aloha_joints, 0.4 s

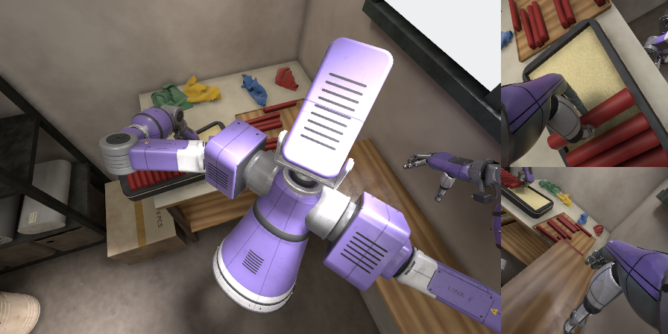R joints 68 93 -15 124 125 -79 -24, 331 -270 372, 0 0 -100, 47 88 0, 96, tips 15 -12 123, 21 106 124, 4 106 125, -13 107 122. L joints 103 134 -107 117 92 -58 -46, 95 529 98, -43 21 -88, -80 37 47, 11, tips 15 -29 124, 15 -65 125, 7 -45 63, -10 -43 56. Torso joints 453. Base. Camera -229 -63 1006, 41 30 -86, 60 -80 0
[1.796, 2.341, -1.874, 2.038, 1.600, -1.009, -0.795, 0.11, 0.015, -0.029, 0.124, 0.015, -0.065, 0.125, 0.007, -0.045, 0.063, -0.010, -0.043, 0.056, 1.190, 1.629, -0.255, 2.172, 2.190, -1.384, -0.410, 1.00, 0.015, -0.012, 0.123, 0.021, 0.106, 0.124, 0.004, 0.106, 0.125, -0.013, 0.107, 0.122, 0.453, 0.000, 0.000, 0.000]

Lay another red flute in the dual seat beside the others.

[1.833, 2.323, -1.941, 2.002, 1.586, -0.989, -0.812, 0.00, 0.015, -0.036, 0.122, 0.016, -0.058, 0.124, 0.007, -0.045, 0.063, -0.010, -0.043, 0.056, 1.187, 1.632, -0.262, 2.173, 2.189, -1.377, -0.415, 1.00, 0.015, -0.012, 0.123, 0.021, 0.106, 0.124, 0.004, 0.106, 0.125, -0.013, 0.107, 0.122, 0.454, 0.000, 0.000, 0.000]
